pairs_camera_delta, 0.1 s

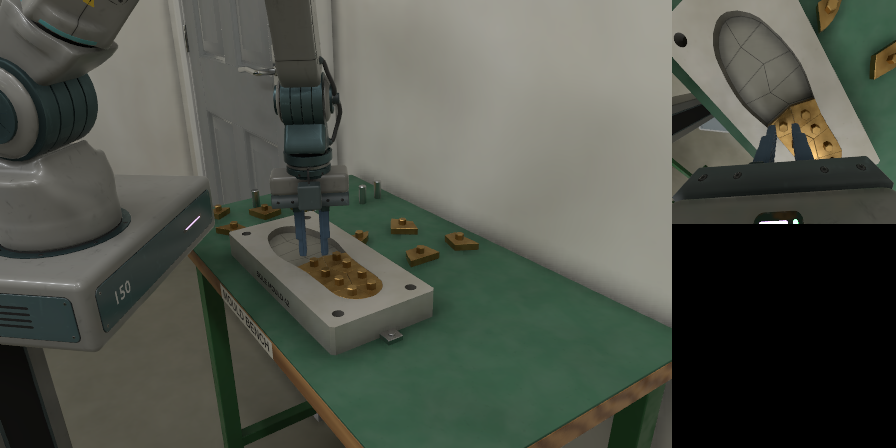R -34 34 863, 4 91 40, 100 -5 1, 21. Base. Camera 1231, -4 -91 -40

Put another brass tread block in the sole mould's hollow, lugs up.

position x=+13 y=-20 z=+21 rotation rx=-0.3 ry=-6.9 rz=-3.0 grip=+9 | base forward=+0 left=+0 turn_left=+0.0
